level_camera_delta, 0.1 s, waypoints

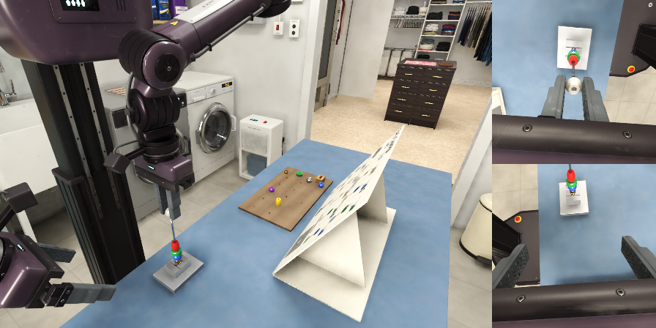R -250 349 298, 39 74 55, 81 0 -58, 110. L -150 335 439, 0 100 0, -81 0 58, 19. Base. Camera 510, 0 47 88, 100 0 0

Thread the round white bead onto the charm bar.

R500500500 L500501500500499500497 B500500500
